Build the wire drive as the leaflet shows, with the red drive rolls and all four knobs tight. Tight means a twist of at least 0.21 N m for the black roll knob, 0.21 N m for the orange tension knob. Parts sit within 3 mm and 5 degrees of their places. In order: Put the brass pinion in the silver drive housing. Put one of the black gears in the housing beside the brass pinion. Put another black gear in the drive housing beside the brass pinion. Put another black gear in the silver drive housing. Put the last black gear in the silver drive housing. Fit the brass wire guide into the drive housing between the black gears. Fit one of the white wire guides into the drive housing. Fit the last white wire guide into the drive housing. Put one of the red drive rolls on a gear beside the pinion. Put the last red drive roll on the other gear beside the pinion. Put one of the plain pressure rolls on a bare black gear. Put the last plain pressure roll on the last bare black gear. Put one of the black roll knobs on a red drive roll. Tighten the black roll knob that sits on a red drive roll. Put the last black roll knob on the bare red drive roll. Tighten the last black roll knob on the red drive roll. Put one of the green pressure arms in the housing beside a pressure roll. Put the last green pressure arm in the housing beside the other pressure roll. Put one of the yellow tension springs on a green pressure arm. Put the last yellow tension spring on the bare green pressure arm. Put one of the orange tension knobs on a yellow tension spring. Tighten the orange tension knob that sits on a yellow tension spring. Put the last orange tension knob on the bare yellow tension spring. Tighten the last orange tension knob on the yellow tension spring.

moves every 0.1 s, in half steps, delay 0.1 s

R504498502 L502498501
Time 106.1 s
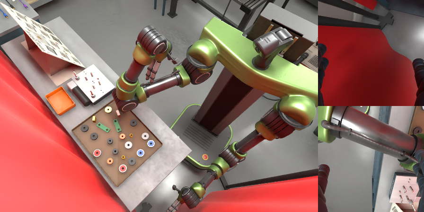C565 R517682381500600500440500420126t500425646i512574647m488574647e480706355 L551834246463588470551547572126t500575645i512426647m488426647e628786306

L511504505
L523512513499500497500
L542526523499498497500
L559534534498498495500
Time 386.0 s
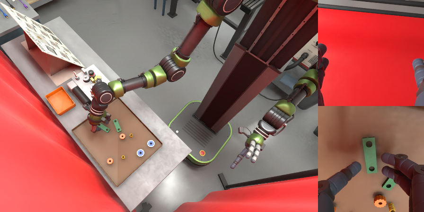C565 R448743333500600500552500585031t500476646i512524646m488524646e533693389 L600698282434493426495600495126t500575645i512426647m488426647e702667381

R501534503
R501518503
hold
R502502501
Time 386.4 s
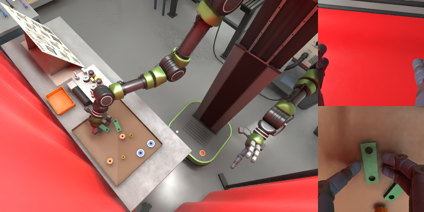C565 R448747333500600500552500585031t500476646i512524646m488524646e534693390 L600698282434493426495600495126t500575645i512426647m488426647e702667380

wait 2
Rt500505499i500496500m500496500
Rt500505500
Rt500505500i500496500m500496500
Rt500504500i500496500m500496500
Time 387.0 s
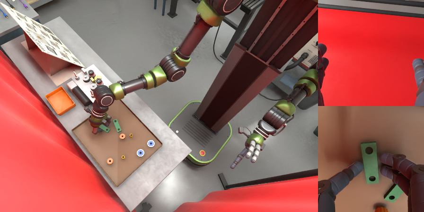C565 R448747333499600500552500585023t500480645i512520646m488520646e534693390 L600698282434493426495600495126t500575645i512426647m488426647e702667380

Rt500505500i500496500m500496500
Rt500505500i500496500m500496500
Rt500501500i500501500m500499500
Rt500508497i500495498m500494498
Rt500515493i500488496m500488496
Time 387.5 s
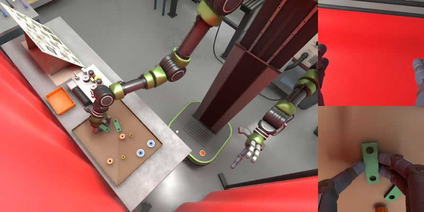C565 R448747333499600500552500585019t500483646i512518646m488518647e534693390 L600698282434493426495600495126t500575645i512426647m488426647e702667380

Rt500521490i500484494m500484494
R502492501t500519491
R502478501i500484494m500484494
R502456501t500513495i500488496m500488496
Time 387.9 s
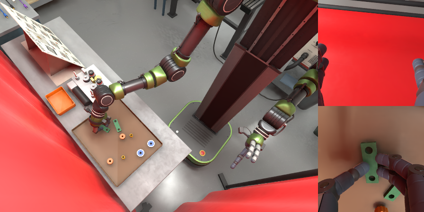C565 R449746334500600500552500585009t500488643i512514645m488514645e534693390 L600698282434493426495600495126t500575645i512426647m488426647e702667380

R500422500t500514493m500489496
R499394502500498500500t500517492i500489496m500488496
R501376504500496500500
R495376515497478503500
